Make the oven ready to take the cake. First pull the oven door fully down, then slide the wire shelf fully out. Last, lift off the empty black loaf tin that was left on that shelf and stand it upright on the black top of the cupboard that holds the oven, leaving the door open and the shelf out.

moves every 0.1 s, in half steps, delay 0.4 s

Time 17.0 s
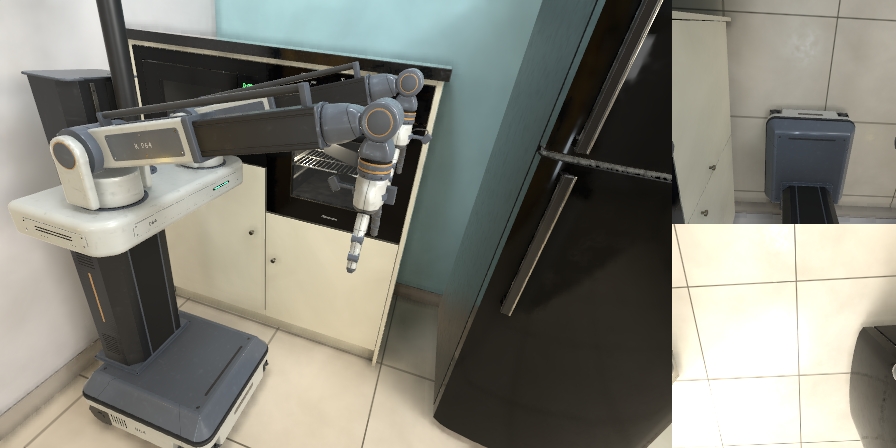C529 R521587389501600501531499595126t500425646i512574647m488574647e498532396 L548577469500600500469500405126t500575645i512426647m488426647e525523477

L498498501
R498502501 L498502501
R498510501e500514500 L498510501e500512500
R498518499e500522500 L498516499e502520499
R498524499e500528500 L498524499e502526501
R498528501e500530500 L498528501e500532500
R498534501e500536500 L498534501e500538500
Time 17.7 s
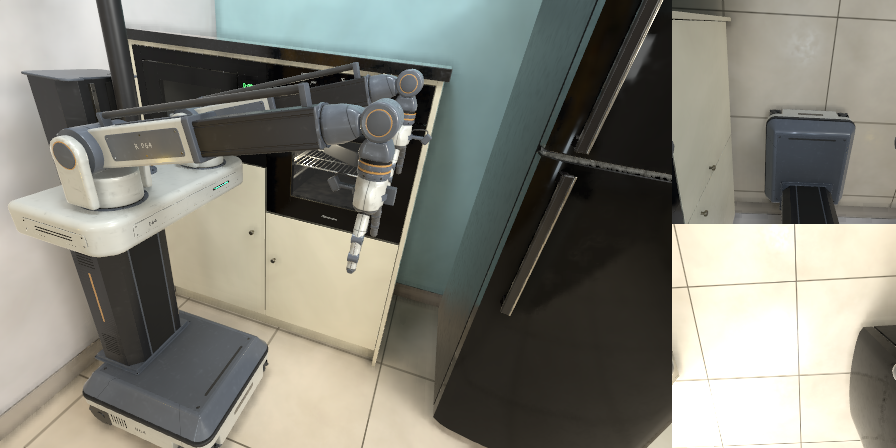C529 R521588389501600501531499595126t500425646i512574647m488574647e498532396 L548578469500600500469500405126t500575645i512426647m488426647e525524477

R498542501e500544500 L498542501e499544502
R498548499e500550500 L498548499e500550500
R498546501e500548500 L498546501e498548499
R498542501e500546500 L498542501e500546500
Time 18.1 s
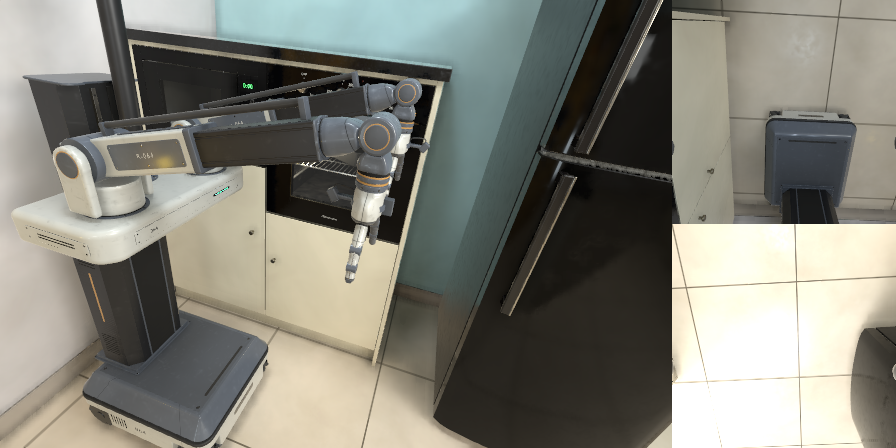C529 R521594389501600501531499595126t500425646i512574647m488574647e498537396 L548584469500600500469500405126t500575645i512426647m488426647e525529477

R498540501e500544500 L498542501e500544500
R500538500e500540500 L498538499e500540500
R500540500e500542500 L498540499e500542500
R498542501e500544500 L498540499e500544500
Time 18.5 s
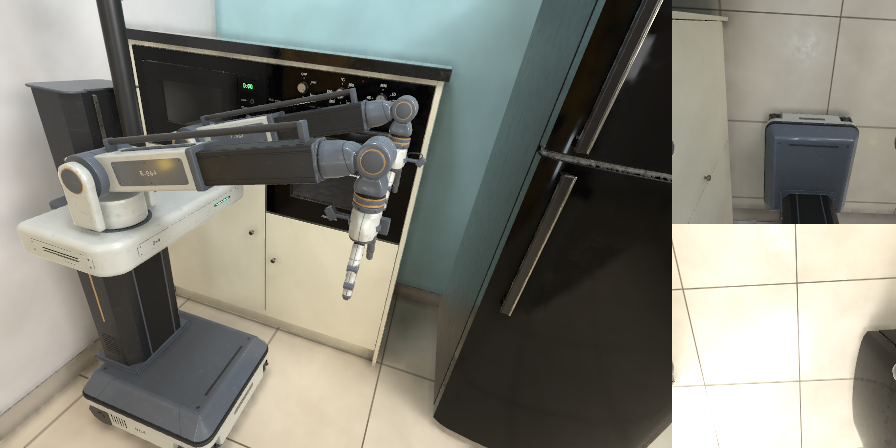C529 R521604389501600501531499595126t500425646i512574647m488574647e498547396 L548594469500600500469500405126t500575645i512426647m488426647e525539477

R498544501e500548500 L498544501e500548500
R498544501e500548500 L498544501e500548500
R498544499e500548500 L499546502e500548500
R498544499e500548500 L499544502e500548500
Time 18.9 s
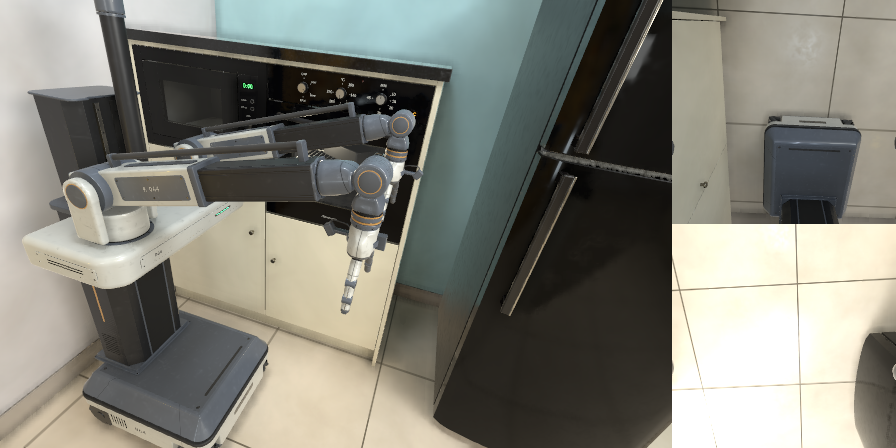C529 R521613389501600501531499595126t500425646i512574647m488574647e498556396 L548603469500600500469500405126t500575645i512426647m488426647e525548477

R498544499e500548500 L498544501e500548500
R498546501e500548500 L498544499e500548500
R498546501e500548500 L498546499e500548500
R499540502e500542500 L498540499e500542500
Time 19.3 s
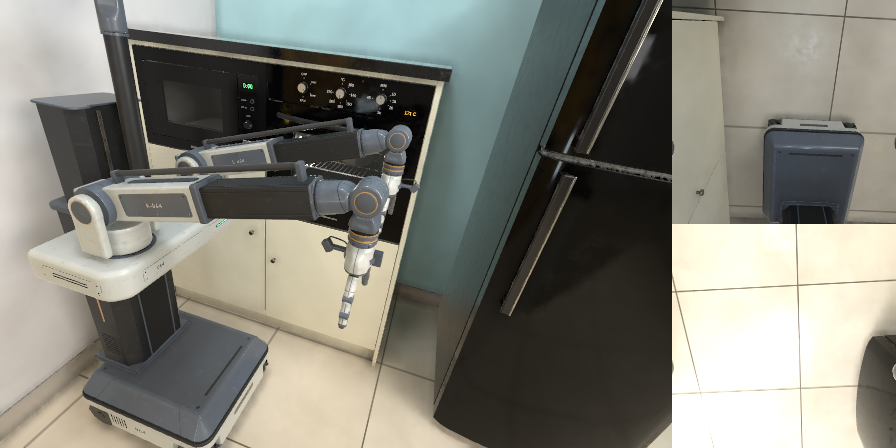C529 R521623389501600501531499595126t500425646i512574647m488574647e498566396 L548613469500600500469500405126t500575645i512426647m488426647e525558477

R500536500e500540500 L498536501e500540500
R498540499e500544500 L498540501e500544500
R498544499e500548500 L498546501e500548500
R498542501e500546500 L498544499e500546500
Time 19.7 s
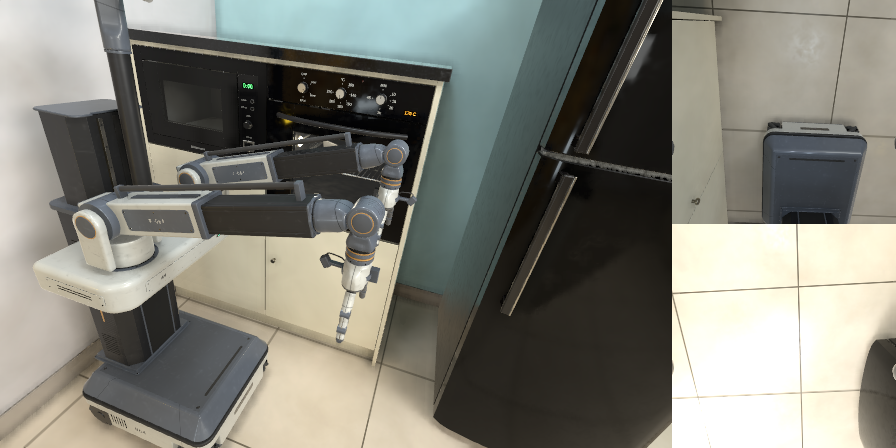C529 R521633389501600501531499595126t500425646i512574647m488574647e498576396 L548623469500600500469500405126t500575645i512426647m488426647e525568477

R498542501e500546500 L500542500e500546500
R498544501e500548500 L500544500e500546500
R500546500e500548500 L498546501e500548500
R500542500e500544500 L498542501e500544500
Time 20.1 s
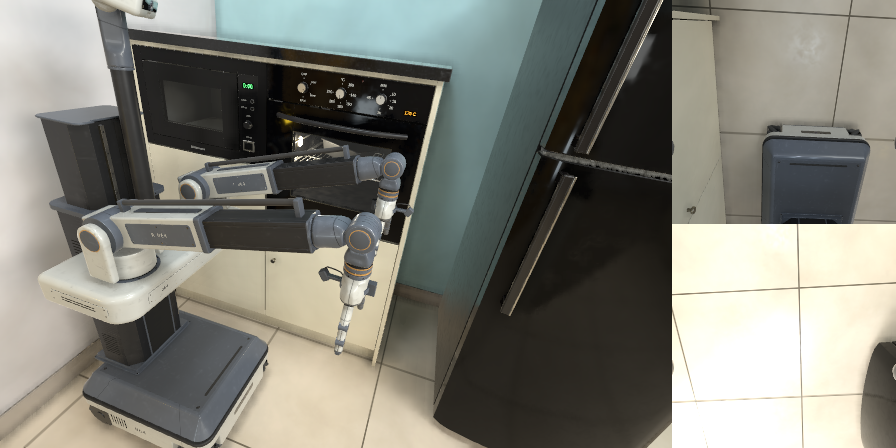C529 R521642389501600501531499595126t500425646i512574647m488574647e498586396 L547633469500600500469500405126t500575645i512426647m488426647e525577477

R498538501e500540500 L498536501e500540500
R498532501e500536500 L498532499e500534500
R498528501e500532500 L498530499e500534500
R498536499e500540500 L500536500e500540500
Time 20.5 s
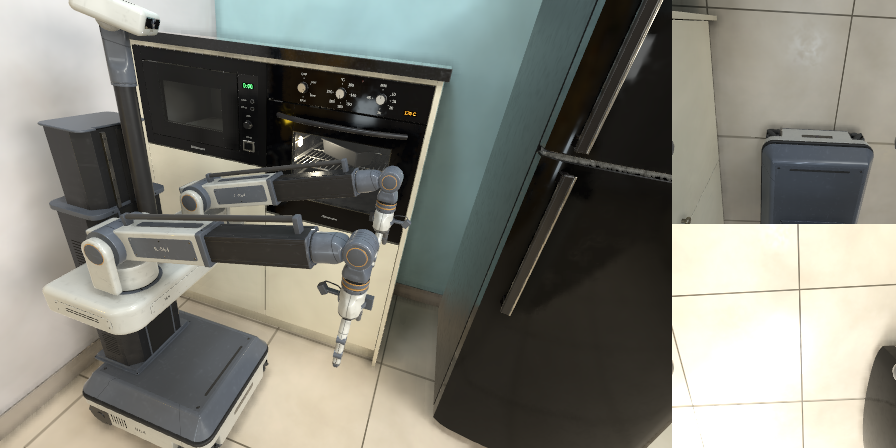C529 R521652389501600501531499595126t500425646i512574647m488574647e498595396 L548642469500600500469500405126t500575645i512426647m488426647e525587477

R498544499e500548500 L499542502e500546500
R500548500e500550500 L498546501e500548500
R499542502e500544500 L498542501e498544499
R498538501e500542500 L498540499e500542500
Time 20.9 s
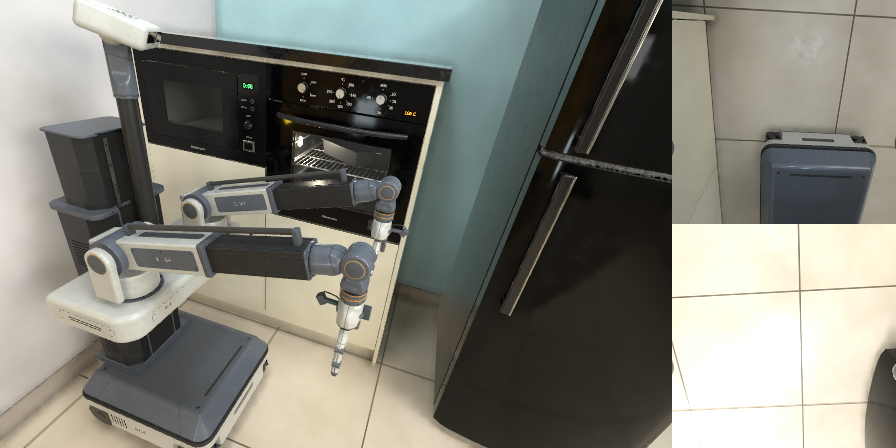C529 R521659389501600501531499595126t500425646i512574647m488574647e498603396 L548650469500600500469500405126t500575645i512426647m488426647e525595477

R498536499e500538500 L498536499e500540500
R498538499e500542500 L498538499e500542500
R498540499e500544500 L500540500e500544500
R499542502e500544500 L499542502e500546500
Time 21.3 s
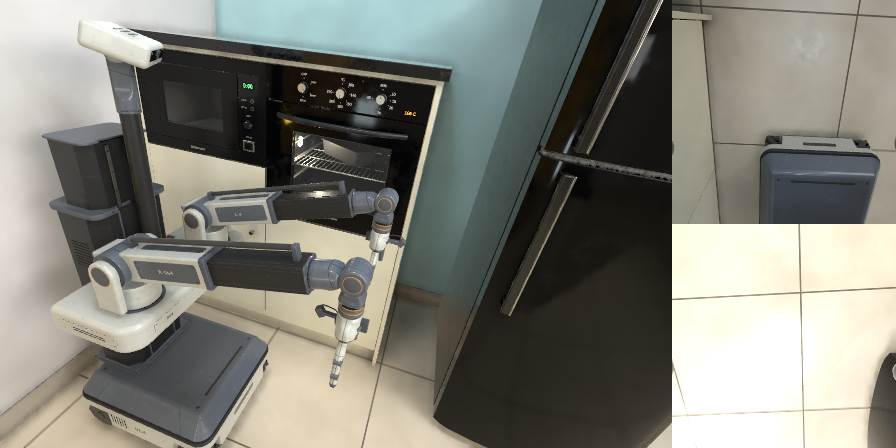C529 R521668389501600501531499595126t500425646i512574647m488574647e498613396 L548658469500600500469500405126t500575645i512426647m488426647e525604477

R499540502e500544500 L498540501e500544500
R499534502e500538500 L498534501e500538500
R498528499e500532500 L498528499e500532500
R498522499 L500520500
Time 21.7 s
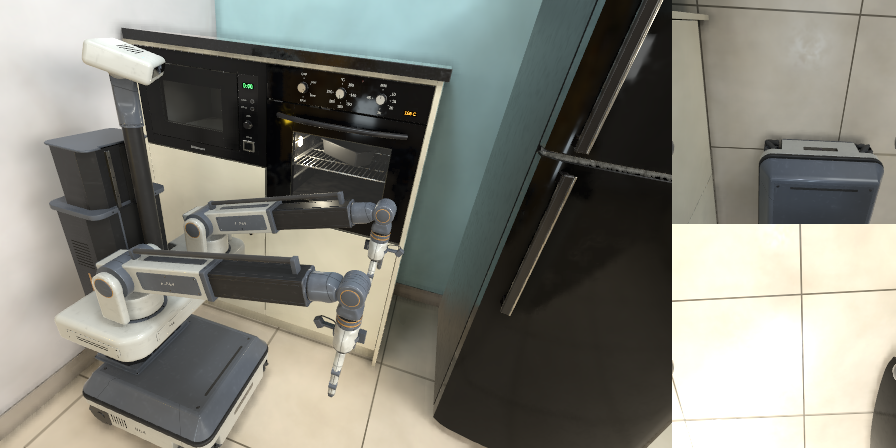C529 R521678389501600501531499595126t500425646i512574647m488574647e498621396 L548668469500600500469500405126t500575645i512426647m488426647e525613477

R498516499e500518500 L500514500e500516500
L498508499
hold
hold
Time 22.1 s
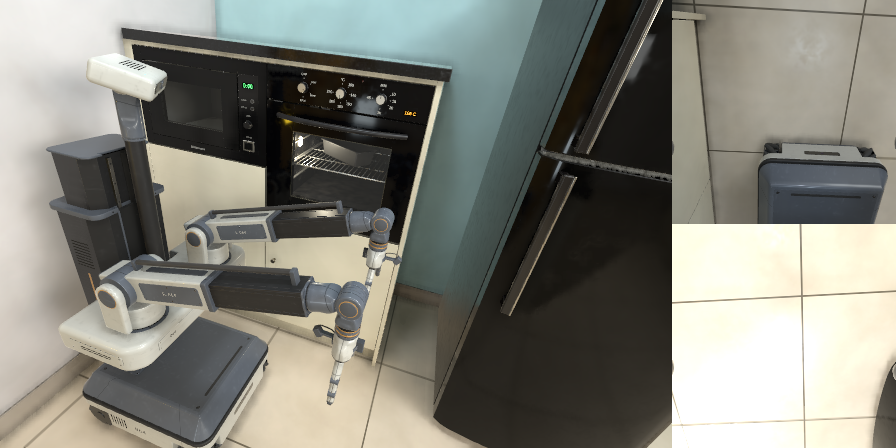C529 R521685389501600501531499595126t500425646i512574647m488574647e498629396 L547675469500600500469500405126t500575645i512426647m488426647e525621477

L499498502
hold
hold
R499502502 L498502499
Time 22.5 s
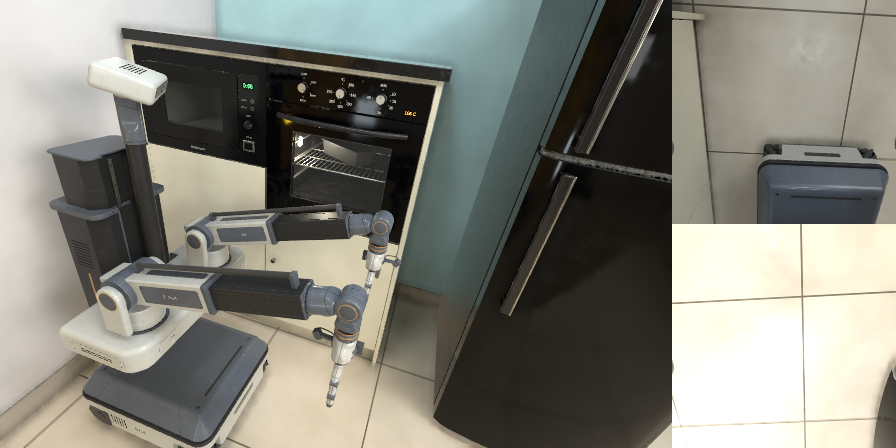C529 R521687389501600501531499595126t500425646i512574647m488574647e498632396 L547677469500600500469500405126t500575645i512426647m488426647e525623477

R499514502e500516500 L498514499e500516500
R500530500e500532500 L498528499e500532500
R498540499e500542500 L499538502e500542500
R498536499e498540499 L499536502e500540500
R498524501 L498526501
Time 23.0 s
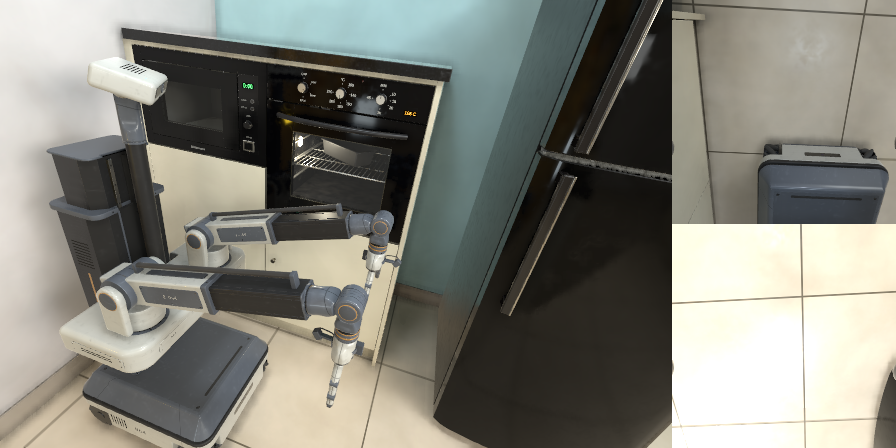C529 R521687389501600501531499595126t500425646i512574647m488574647e498632396 L548677469500600500469500405126t500575645i512426647m488426647e525624477

L498510499
hold
hold
hold
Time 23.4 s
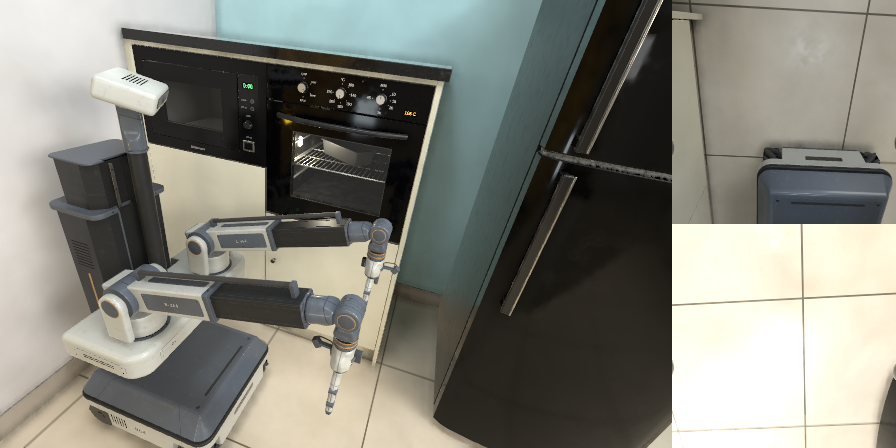C529 R521694389501600501531499595126t500425646i512574647m488574647e498640396 L548684469500600500469500405126t500575645i512426647m488426647e525631477

R498480522507500496500t500501500i500499500m500499500 L493518502
R499460546514502494500t500510500i500490500m500490500 L488540505499500498500
R497440566521502492500t500512500i500488500m500488500 L484558506499500496500
R495432574526502491500t500511499i500489499m500489499 L481564507499500496500
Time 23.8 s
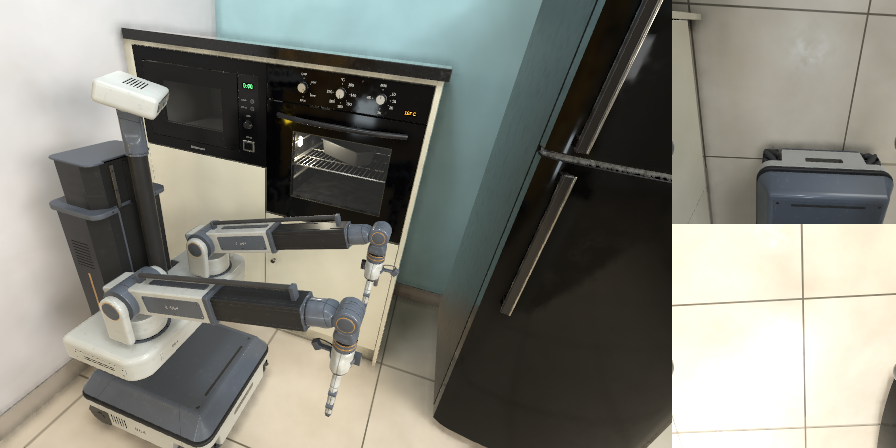C529 R521696389501600501531499595126t500425646i512574647m488574647e498641396 L548686469500600500469500405126t500575645i512426647m488426647e525633477

R492428577528500490500t500508499i500490499m500490499 L479568506499500496500
R490428576526500491500t500506500i500489500m500489500 L479568508497500495500
R487428578526500491500t500506500i500488500m500488500 L479568508
R487428579528498492500t500506500i500488500m500488500 L479566508499500496500
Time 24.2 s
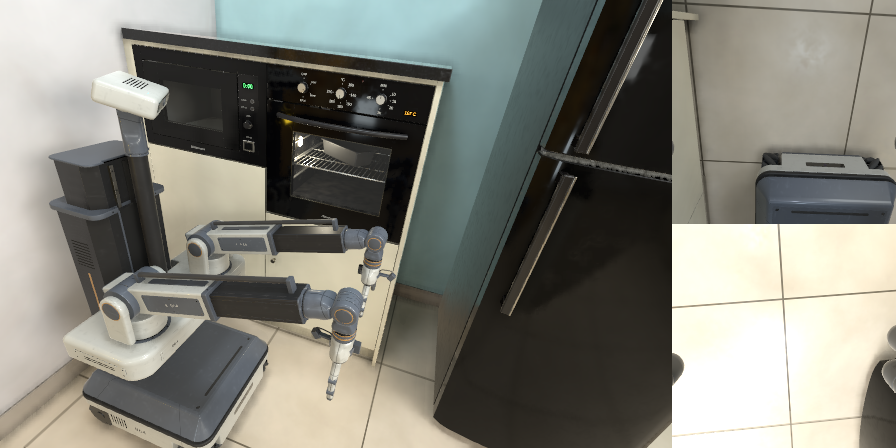C529 R521691395504600507532492595119t500431646i512567647m488567647e496635399 L546692470501600499469500405126t500575645i512426647m488426647e522639478

R485426579528498492500t500507500i500488500m500488500 L477566506499500496500
R485424577526500491500t500508500i500495500m500495500 L477566506499500496500
R485426577526500489500t500509500i500495500m500495500 L477566508499500496500
R485426577526500489500t500509500i500496500m500496500 L477566508499500496500
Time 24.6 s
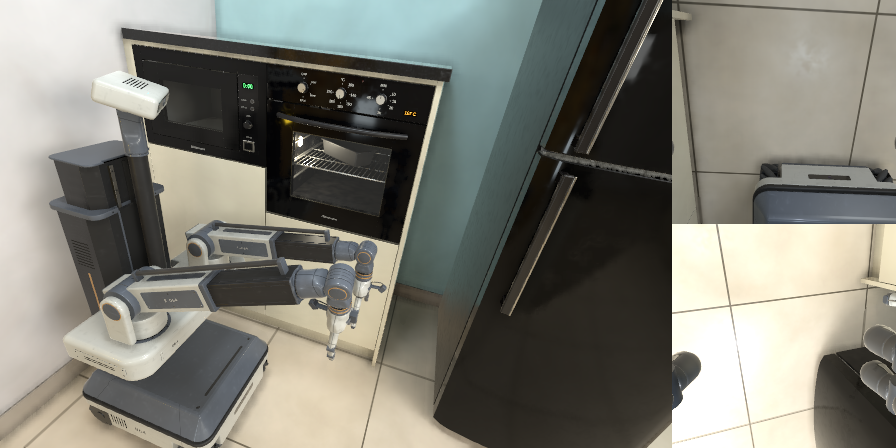C529 R520675414511595528530470590092t500443646i512552647m488552647e491625403 L542709471504600498469500405126t500575645i512426647m488426647e516652480

R484424575528500492500t500509500i500496500m500496500 L475566507497500495500
R484424575528500492500t500504500i500494500m500494500 L475568507
R484424575528500492500t500502500i500499500m500499500 L477568508499500496500
R486422575526500491500t500507499i500495499m500495499 L479568508499500496500
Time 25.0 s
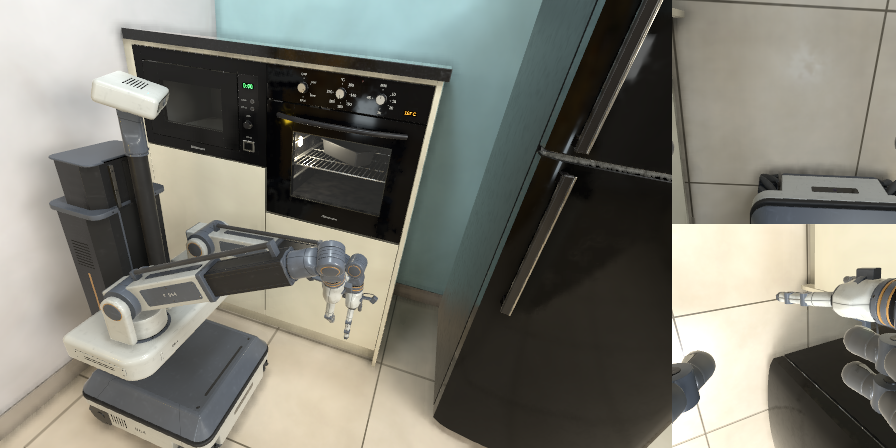C529 R517659430518588545527452583074t500452646i512542647m488542647e485616409 L538723473507600498469500405126t500575645i512426647m488426647e510664482

R488422574526500491500t500502500i500501500m500501500 L477566506499500496500
R488424574528500492500 L479566506499500496500
R490426574528500492500 L481566507497500495500
R490424574528500490500 L481566507
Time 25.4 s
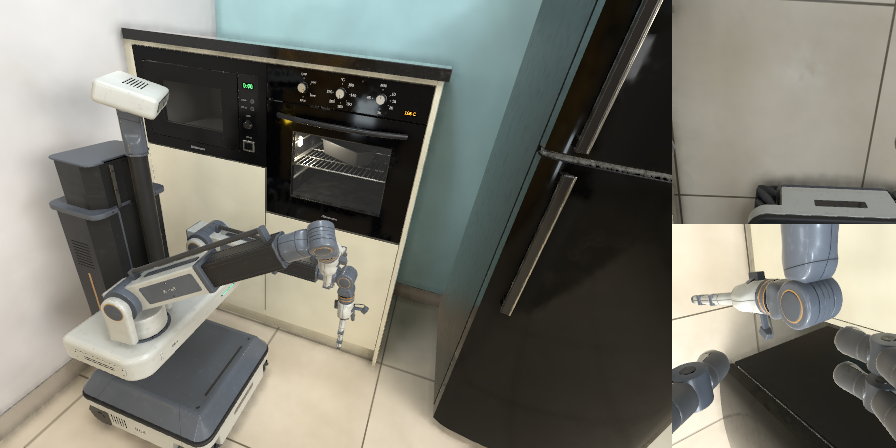C529 R514644447523577560524436573061t500459646i512537647m488537647e480609414 L533738474510599497469500405126t500575645i512426647m488426647e503677484

R490424574528500490500 L481564507499500496500
R491424572528500492500 L480564502499500496500
R491422572528500492500 L480564504499500496500
R491422572528500492500 L482566505499500496500
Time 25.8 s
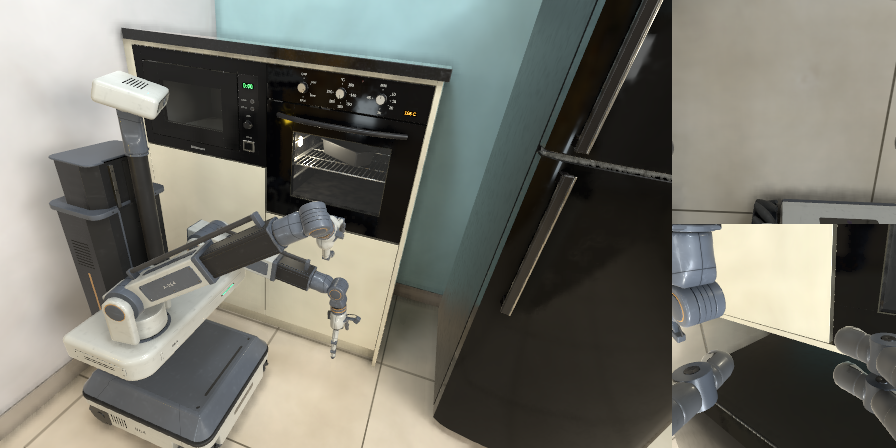C529 R513628462527563573520422560059t500461646i512537647m488537647e476603421 L529753475513599496469500405126t500575645i512426647m488426647e498689486

R488422574528500492500 L481566507499500496500
R490422574528500492500 L482566505
R491422572528500490500 L481566507497500495500
R491420572528500490500 L481566507
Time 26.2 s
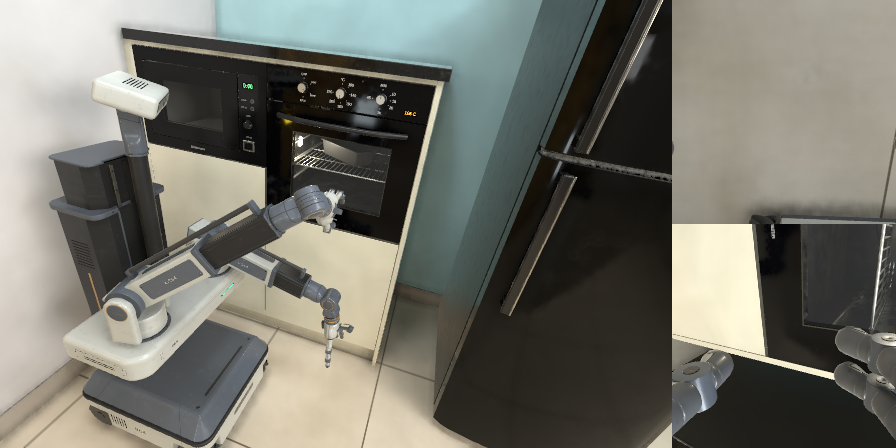C529 R511612478531546583514411544060t500461646i512538647m488538647e473598429 L525767476515599495469500405126t500575645i512426647m488426647e493700487

R489422572526500491500 L479566506499500496500
R489422570526500491500 L482566505499500496500
R486420569528500490500 L479566506
R482420568528502490500 L479566508499500496500
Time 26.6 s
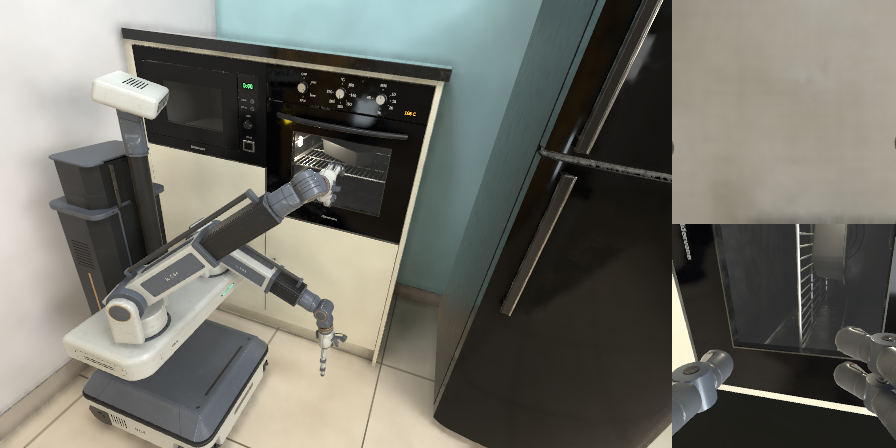C529 R510595494533527590509404526060t500461646i512538647m488538647e470594438 L521781478518598494469500405126t500575645i512426647m488426647e488712488

R480428559525502493500 L479560506
R484442547521500494500 L482548505499500498500
R490466526512500495500 L489526503
L496508501
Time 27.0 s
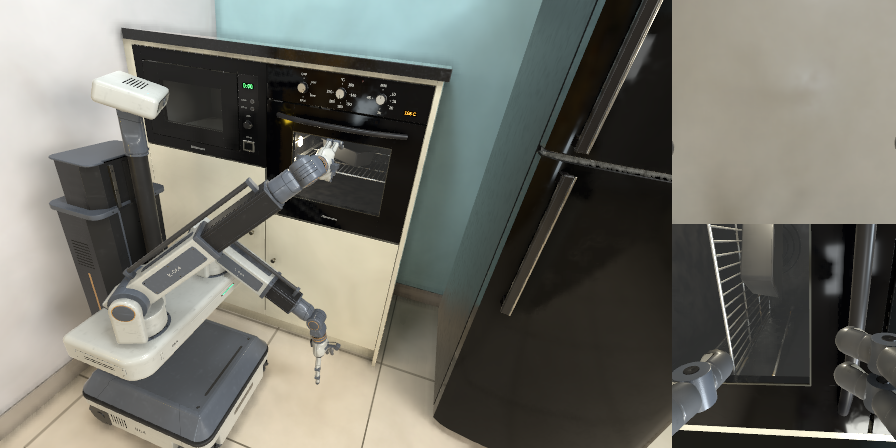C529 R508578509534508594502400507060t500461646i512538647m488538647e468589449 L517796479520598493469500405126t500575645i512426647m488426647e484724490

L500498500
hold
R498498499
hold
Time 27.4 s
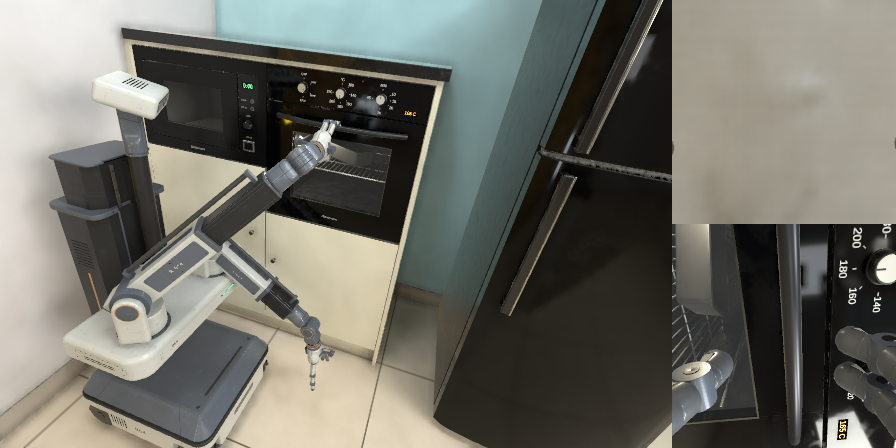C529 R505566519535493593498400494060t500461646i512538647m488538647e466587457 L514806480522597493469500405126t500575645i512426647m488426647e481733491

R496496499 L500496500
hold
L500496500
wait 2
R507492538t500504500i500496500m500496500
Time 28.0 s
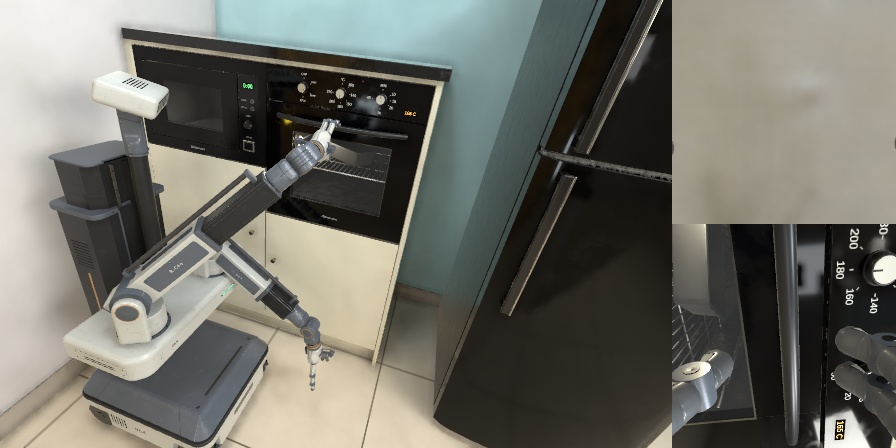C529 R505566518535493593497400493060t500461646i512538647m488538647e466587457 L514806480522597493469500405126t500575645i512426647m488426647e481733491

R517488574t500505500i500495500m500495500
R526488595500498500500t500505500i500495500m500495500
R526492587t500505500i500495500m500495500
R522494571t500505500i500495500m500495500
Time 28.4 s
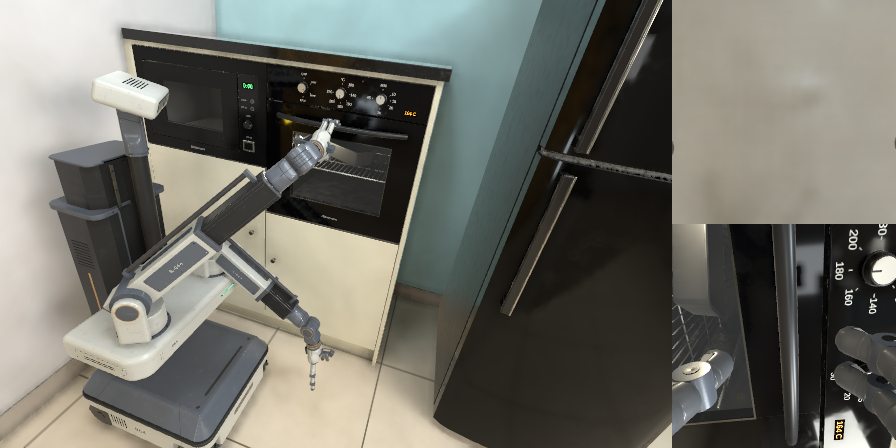C529 R505566518535493593497400493060t500461646i512538647m488538647e465587457 L514806480522597493469500405126t500575645i512426647m488426647e481733491

R514494550t500505500i500495500m500495500
R507496525t500505500i500495500m500495500
Rt500505500i500495500m500495500
R498498499t500506500i500495500m500495500
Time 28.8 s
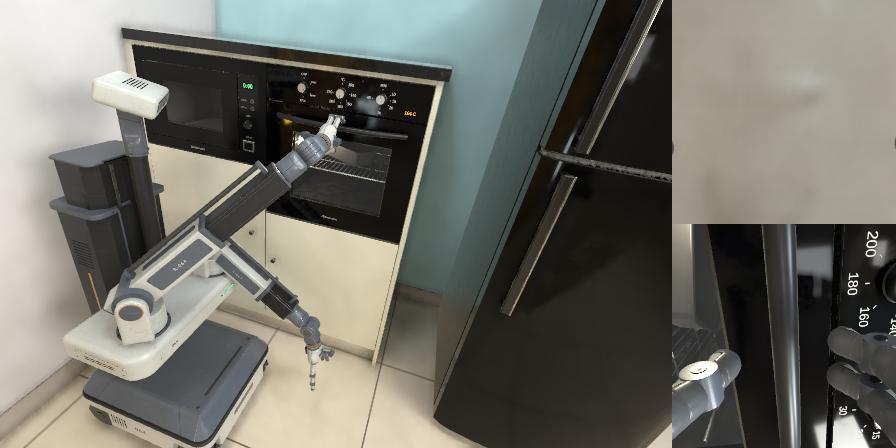C529 R509564533534493594498400493051t500466646i512533647m488533647e471584472 L514806480522597493469500405126t500575645i512426647m488426647e481733491

Rt500505500i500495500m500495500
Rt500505500i500495500m500495500
Rt500505500i500495500m500495500
Rt500505500i500495500m500495500
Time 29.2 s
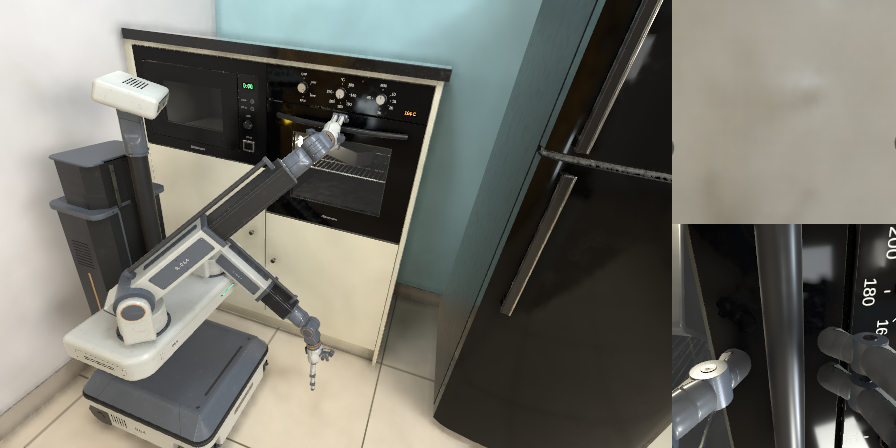C529 R512564542534493594498400493037t500472646i512527647m488527647e474584478 L514806480522597493469500405126t500575645i512426647m488426647e481733491

R498498501t500505500i500495500m500495500
R499498502t500505500i500495500m500495500
R499498502t500505500i500495500m500495500
R499498502t500505500i500495500m500495500
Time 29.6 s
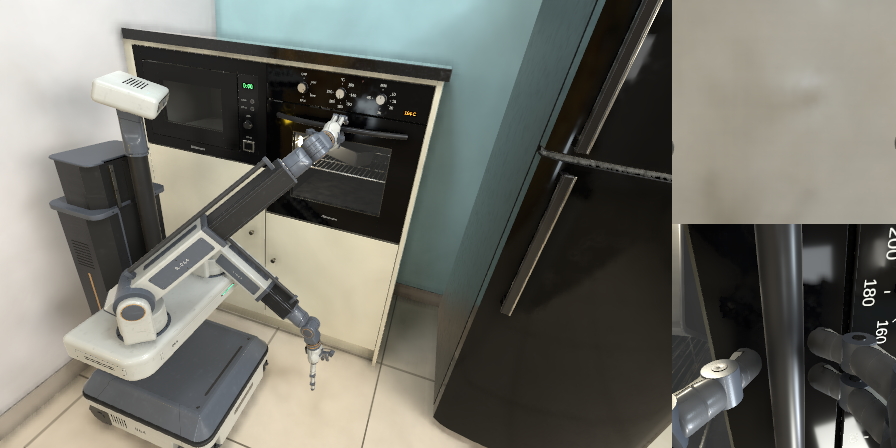C529 R512564542534493594498400493027t500478646i512522647m488522647e473584478 L514806480522597493469500405126t500575645i512426647m488426647e481733491

Rt500505500i500495500m500495500
R498496501t500505500i500495500m500495500
R495498490t500505500i500495500m500495500
R489502474502498499500t500505500i500495500m500495500
